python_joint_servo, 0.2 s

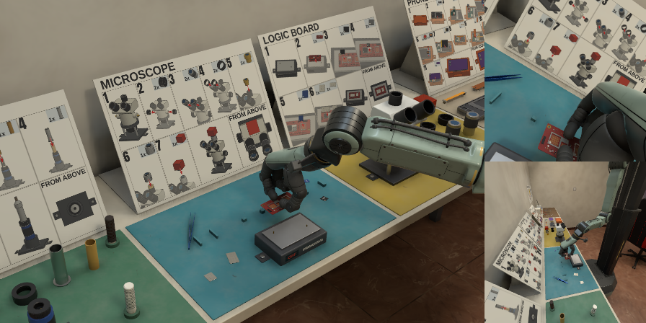R joints -28 -3 98 -21 -63 43, 530 189 47, 3 9 -100, 99 -16 2, 3, tips 22 40 128, 24 72 130, 8 53 81, -13 50 72. Torso joints 755. Camera -154 936 790, 62 -58 -53, -68 -74 1
arm.servo_j([-0.487, -0.049, 1.712, -0.359, -1.092, 0.751])
arm.gripper.move(0.003)
arm.move_thumb(0.022, 0.040, 0.128)
arm.move_index(0.024, 0.072, 0.130)
arm.move_middle(0.008, 0.053, 0.081)
arm.move_ring(-0.013, 0.050, 0.072)
torso.move(0.755)

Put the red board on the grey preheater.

arm.servo_j([-0.594, -0.105, 1.777, -0.413, -1.143, 0.868])
arm.gripper.move(0.000)
arm.move_thumb(0.022, 0.042, 0.127)
arm.move_index(0.024, 0.070, 0.129)
arm.move_middle(0.008, 0.052, 0.081)
arm.move_ring(-0.013, 0.049, 0.072)
